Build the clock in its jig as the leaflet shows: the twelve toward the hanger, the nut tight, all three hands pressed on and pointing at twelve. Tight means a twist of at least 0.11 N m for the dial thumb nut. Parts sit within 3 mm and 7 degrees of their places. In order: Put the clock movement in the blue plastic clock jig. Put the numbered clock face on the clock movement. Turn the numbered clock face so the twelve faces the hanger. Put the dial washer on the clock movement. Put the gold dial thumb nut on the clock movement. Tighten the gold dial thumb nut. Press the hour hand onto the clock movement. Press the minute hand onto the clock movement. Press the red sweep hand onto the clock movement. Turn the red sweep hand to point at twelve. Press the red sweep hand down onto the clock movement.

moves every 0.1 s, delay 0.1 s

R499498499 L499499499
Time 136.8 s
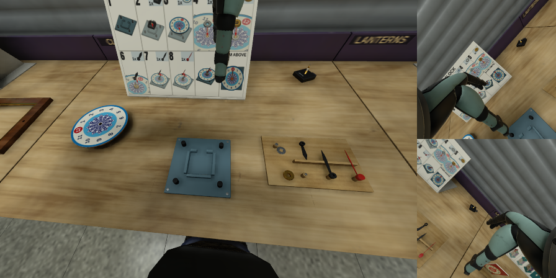C557 R597509284500600501510499600081t513490603i518589604m503590605e609492192 L506524299502600499491499400081t513510603i518411604m503410605e428488277

R500498499
R505497501502499501500
R513495506504499502500e514510508
R522495511506499504500 L499498499
R530496517507498505500e527524518
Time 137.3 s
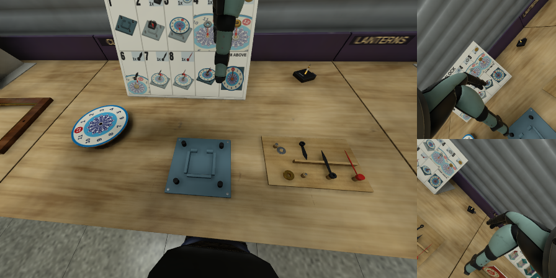C557 R601508286497600505508496600081t513490603i518589604m503590605e612495194 L506524299502600499491499400081t513510603i518411604m503410605e429489278

R537500523508497505500e532531527
R541506531508497506500e532537534
R540515539507497506500e529541543
R534525548506497505500
R524533557504496504500e516543560
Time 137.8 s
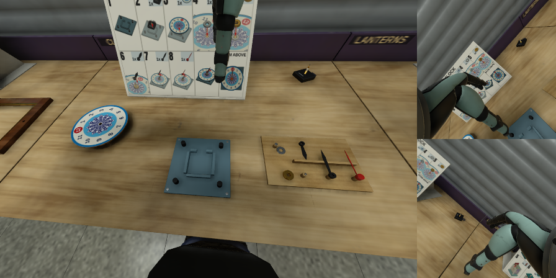C557 R621512304484597517504483598081t513490603i518589604m503590605e627512209 L506524299502600499491499400081t513510603i518411604m503410605e428488277

R510540564501495503500e506541568
R493543569499493500500
R477544570497492497500
R464541566496491494500
R453536559496490492500
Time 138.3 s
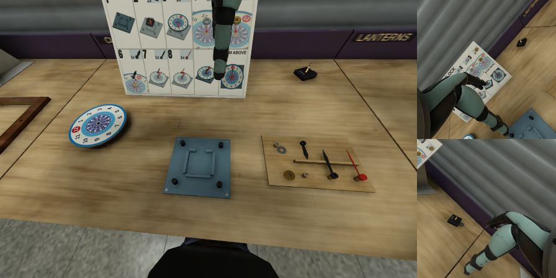C557 R620534339479597512491486599081t513490603i518589604m503590605e627531244 L505523299502600499491499400081t513510603i518411604m503410605e428488276

R448529550496490491500
R448523540497491490500
R452517530497492490500
R460511522498493491500
R471506514499495493500
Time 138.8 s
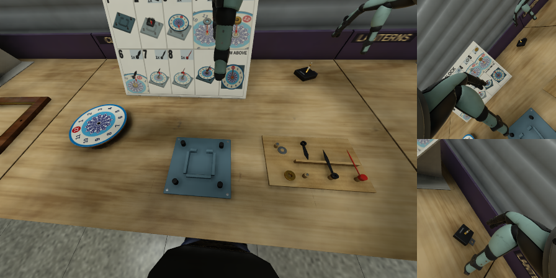C557 R595549362494600501472497596081t513490603i518589604m503590605e608535271 L506523298502600499491499400081t513510603i518411604m503410605e428488276

R483502506500498496500
R493500501
hold
hold
hold
hold
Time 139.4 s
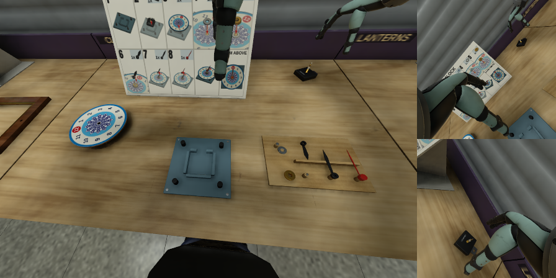C557 R589551365499600501470499595081t513490603i518589604m503590605e602535276 L506523298502600499491499400081t513510603i518411604m503410605e428488276

hold
R499497497
R498496496
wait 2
R499499499
R498500500t500505501i500495501m500495500
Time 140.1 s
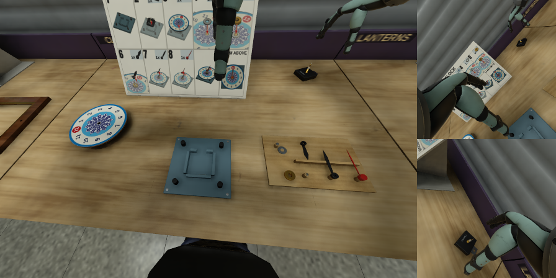C557 R589550365499600501470499595081t513490603i518589604m503590605e603535275 L506523298502600499491499400081t513510603i518411604m503410605e428488276

R498502502
R498506505500499499500i500495501m500495500
R497509507t500505500i500496500m500495500
R497513508t500508501i500496501m500498500
R497517508t500502500i500499500m500498500
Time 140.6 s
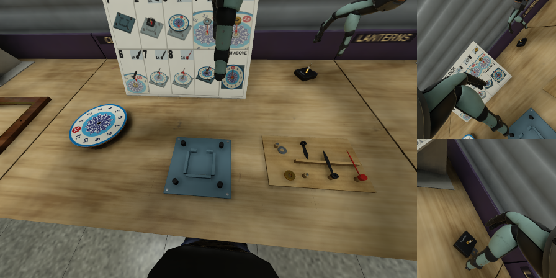C557 R588553368500600500469500595075t513496604i518582606m503583605e600536277 L506523298502600499491499400081t513510603i518411604m503410605e428488276

R498517506t500506501i500496500m500497500
R499517505t500514501i500491501m500494500
R498517503t500501500i500501500m500499500
R498517502t500494499i500504499
R499517500e496507501
